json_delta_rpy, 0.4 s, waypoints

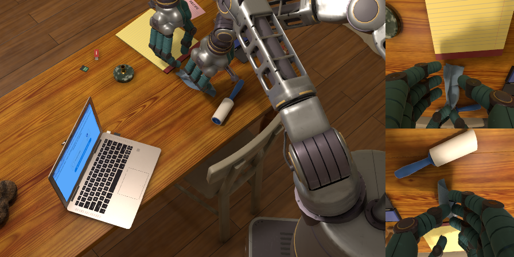R 608 495 103, 18 17 -97, -68 74 1, 0, tips 0 -12 229, 37 9 232, 0 15 234, -37 10 232. L 713 605 104, -15 -14 -98, 72 -69 -1, 37, tips 0 34 232, 37 -31 234, 0 -32 234, -37 -32 234. Camera -635 497 1679, 54 2 -84, 6 -100 2

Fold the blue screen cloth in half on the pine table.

{"right": {"position": {"x": 1.0, "y": 2.4, "z": 10.2}, "rotation": {"roll": 0.9, "pitch": -1.0, "yaw": 0.6}, "thumb": {"thumb_x": 0.0, "thumb_y": 4.5, "thumb_z": -2.0}, "index": {"index_x": 0.0, "index_y": 0.4, "index_z": -0.8}, "middle": {"middle_x": 0.0, "middle_y": -6.1, "middle_z": -2.1}, "ring": {"ring_x": 0.0, "ring_y": 0.5, "ring_z": -0.3}}, "left": {"position": {"x": 0.5, "y": -0.4, "z": 0.4}, "rotation": {"roll": -0.2, "pitch": -0.3, "yaw": 0.0}, "grip": 0.20, "thumb": {"thumb_x": 0.0, "thumb_y": 1.4, "thumb_z": -0.1}, "index": {"index_x": 0.0, "index_y": -0.9, "index_z": -0.1}, "middle": {"middle_x": 0.0, "middle_y": -1.0, "middle_z": 0.0}, "ring": {"ring_x": 0.0, "ring_y": -1.0, "ring_z": -0.1}}}
